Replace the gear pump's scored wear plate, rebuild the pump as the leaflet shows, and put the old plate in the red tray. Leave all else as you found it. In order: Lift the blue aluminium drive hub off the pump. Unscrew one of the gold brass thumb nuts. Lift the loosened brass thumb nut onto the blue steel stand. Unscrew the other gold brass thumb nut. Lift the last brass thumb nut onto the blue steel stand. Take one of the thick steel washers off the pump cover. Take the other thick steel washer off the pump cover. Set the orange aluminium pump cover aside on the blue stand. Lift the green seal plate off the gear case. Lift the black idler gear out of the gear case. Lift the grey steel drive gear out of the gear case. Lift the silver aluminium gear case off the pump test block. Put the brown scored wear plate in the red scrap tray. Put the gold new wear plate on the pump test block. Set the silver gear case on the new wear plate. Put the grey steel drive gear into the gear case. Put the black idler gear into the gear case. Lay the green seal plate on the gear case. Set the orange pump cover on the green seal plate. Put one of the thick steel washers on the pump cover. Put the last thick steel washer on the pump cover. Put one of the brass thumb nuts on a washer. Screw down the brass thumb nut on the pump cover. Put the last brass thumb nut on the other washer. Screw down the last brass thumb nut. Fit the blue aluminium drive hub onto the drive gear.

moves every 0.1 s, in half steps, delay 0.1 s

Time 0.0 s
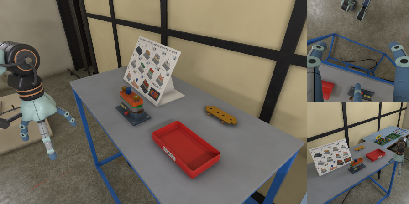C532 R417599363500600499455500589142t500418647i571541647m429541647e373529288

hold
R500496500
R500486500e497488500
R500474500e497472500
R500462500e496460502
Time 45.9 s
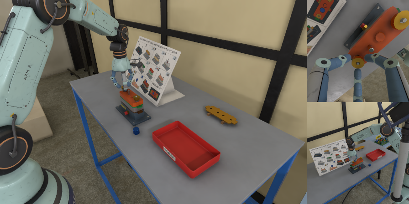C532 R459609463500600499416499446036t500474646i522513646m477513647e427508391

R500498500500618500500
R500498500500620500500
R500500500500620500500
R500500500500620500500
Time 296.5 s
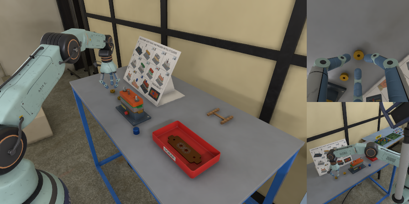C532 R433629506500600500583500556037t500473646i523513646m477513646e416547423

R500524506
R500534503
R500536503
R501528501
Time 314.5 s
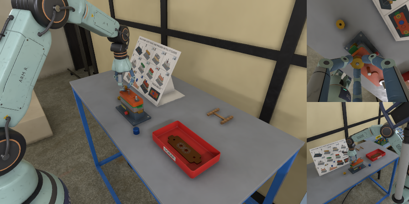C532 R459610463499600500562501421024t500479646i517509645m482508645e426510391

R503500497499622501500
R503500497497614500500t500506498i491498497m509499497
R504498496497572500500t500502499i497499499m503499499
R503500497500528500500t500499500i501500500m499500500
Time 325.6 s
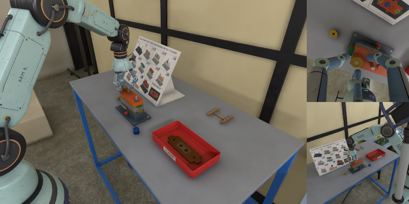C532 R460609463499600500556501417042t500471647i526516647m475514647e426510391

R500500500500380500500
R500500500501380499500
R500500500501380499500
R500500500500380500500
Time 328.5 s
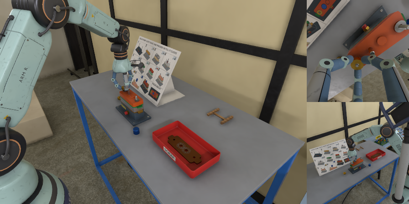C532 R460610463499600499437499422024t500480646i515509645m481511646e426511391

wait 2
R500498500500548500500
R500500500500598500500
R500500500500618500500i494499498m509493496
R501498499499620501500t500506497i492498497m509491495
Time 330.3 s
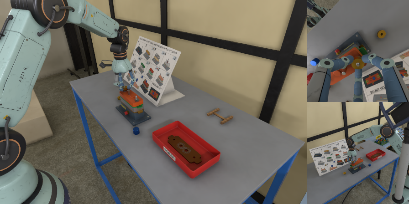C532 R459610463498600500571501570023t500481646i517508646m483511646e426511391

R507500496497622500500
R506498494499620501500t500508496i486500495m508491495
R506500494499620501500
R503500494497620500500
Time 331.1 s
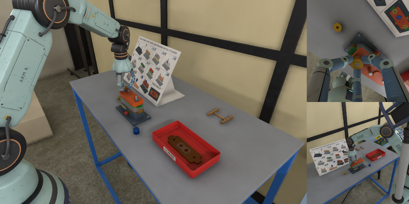C532 R460610463499600500553500415023t500479646i515508645m481509646e427511392

R500498494500622500500
R500498497499612501500t500507497i493500497m508495496
R500498497499568501500t500502499i498500499m503498499
R500498497497524500500t500498500i502500500m500501500
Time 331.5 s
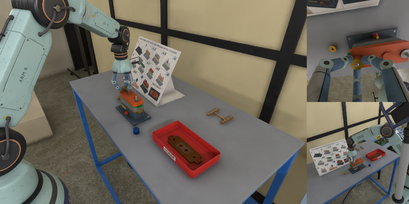C532 R460610463499600500481500402024t500479646i515509645m480509646e426511391

R499498499499504499500t500496500i503501500m498501500
R500500500500500500500t500496500i504502500m497502500
hold
Ri504502501m499501500
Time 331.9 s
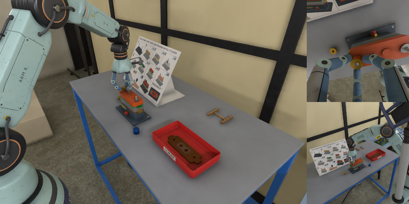C532 R460610462499600500479500402030t500475646i518510645m478511646e426511391

Ri504502501m500501500
Ri504502501m500502500
Rt500499500
hold
Ri501502500
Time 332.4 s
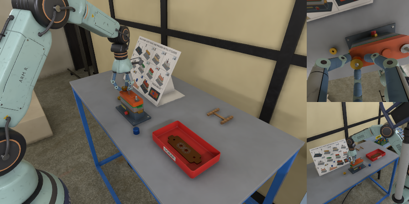C532 R460610463499600500479499402036t500474646i522512646m477513646e426511391

hold
Rt500498500i503503500m498501500
hold
Ri504503501m498501500
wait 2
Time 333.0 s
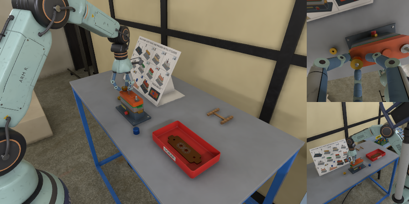C532 R460610463499600500479499402041t500472646i525514646m475514646e426511391

R499496499500450500500
R499492499501402499500
R500490500501382499500i499500500
R500494500501380499500i499499499
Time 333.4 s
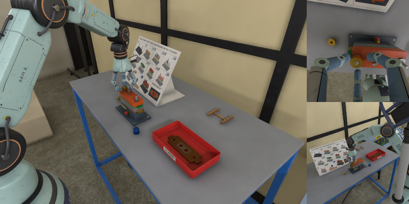C532 R460609462499600500536500407043t500472646i527516647m475514646e426510391

R501498501501380501500
R500500500501380501500i499499500
R500500500501380499500
R500498500501380499500
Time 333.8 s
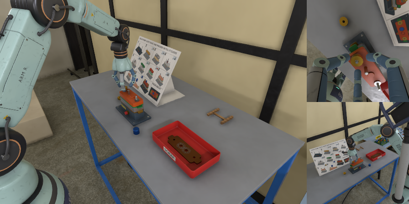C532 R460609462499600500595501470042t500472646i526515647m475514646e426510391

R500500500501380499500
R500502500500382500500
R503502500500380500500m499502501
R501500501500380500500
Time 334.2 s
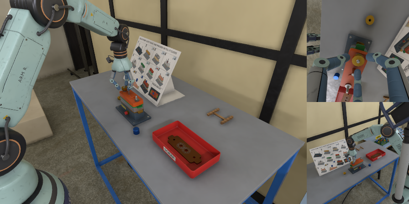C532 R460609463499600500583501555041t500472646i525515647m475514646e426510391

R500500500503380500500
R499500499503380500500
R500500500501380499500
R500500500501382499500
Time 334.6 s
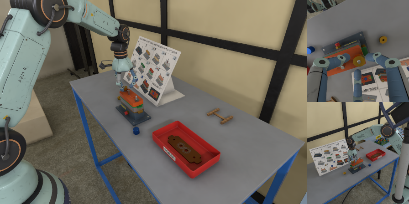C532 R460609462499600500509500600042t500472646i525515647m475514647e426510391

R500500500500380500500
R500500500500380500500
R500500500501380499500
R500500500501380499500t500499501
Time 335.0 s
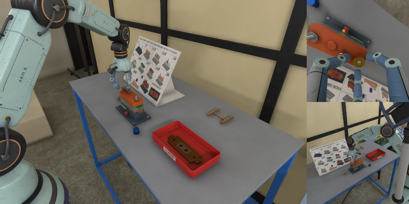C532 R460609462498600500427499569041t500472646i525515647m475514647e426510391

R500500500501382499500
R500502500501380499500
R500502500501382499500
R500504500501382499500
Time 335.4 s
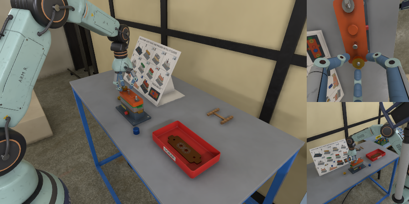C532 R460609462499600500401499487042t500471647i525515647m475514647e426510391

R500508500501380499500
R500508500500386500500t500507500i495497500m506497500
R500506500500430500500t500513500i489494500m511494500
R500502500500476500500t500513500i489494500m511494500
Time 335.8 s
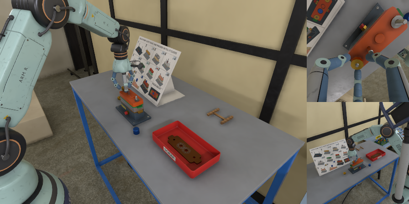C532 R460610462499600499436499423032t500477647i521513647m479512647e426511392

Rt500502499i498498499m503498499
R501502499500500500500t500503497i497498497m507496496
Rt500508494i493495494m512493492
Ri492495495m512492493
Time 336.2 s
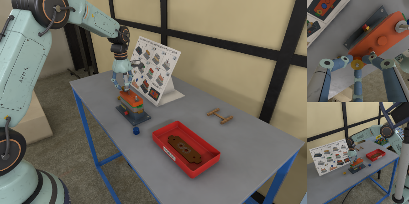C532 R460610463499600500438499422026t500479647i516510645m480512647e426511392

Rt500509496i492495496m513492493
R501498499
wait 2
R501498499500550500500
R501496499500598500500
R501496499500618500500
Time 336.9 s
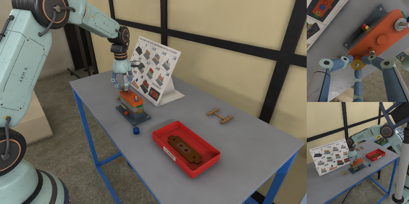C532 R459611463499600500421499439024t500480646i515509644m481512646e426511391

R503496500499620501500m512490493
R503496500499620501500
R503496500499620501500
R503496500500620500500
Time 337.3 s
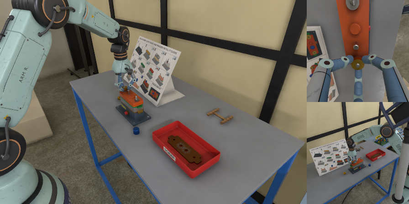C532 R459611463498600500402498521024t500480646i516509645m481512646e426511391

R504496498499620499500
R504496498497620500500t500507497i490495495m510489494
R504496498499620501500
R504498498500620500500i488496494
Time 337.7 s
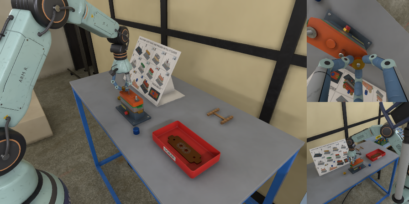C532 R459610463499600499445500583024t500481645i517510645m482511646e426511392

R504498498500620500500m510493495
R503498500499620501500i486495493
R504498498499612501500m509495495
R504498498500570500500m509495496
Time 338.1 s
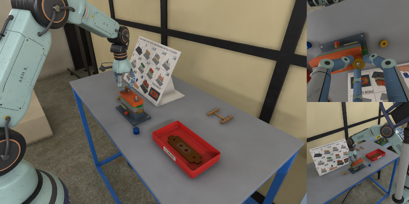C532 R459611463498600500539501592023t500481645i518510645m483509645e426511391

R504496498500528500500i486496494m509496496
hold
hold
R504498498500526500500t500509496i482494491m511494494
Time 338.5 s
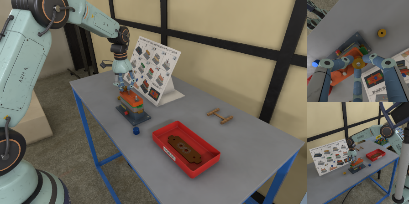C532 R459610463498600500557501582023t500481645i519509645m483509645e426511391

R504498498500552500500t501516492i474490485m519490489
R504496498499562499500i473489484m521489488
R504496498499562499500t501517491i473489483
R504496498500564500500t501516491m520490488
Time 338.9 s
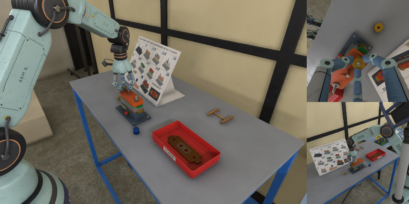C532 R459611463498600500578501562022t500482645i518509645m484509645e426511391

R504496498500562500500t501517491m520491488
R504496498500562500500t501516491
R504496498500564500500
R504496498500564500500
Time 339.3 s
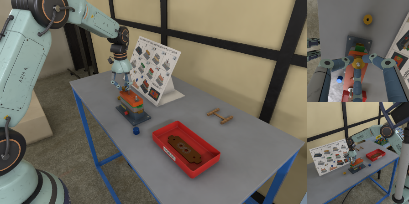C532 R459610463499600500599501515022t500481645i518508645m485509645e426511391

R504498498500560500500
R506496497500548500500
R506496497500532500500
R506496497500524500500t501517492i472491483m520492489
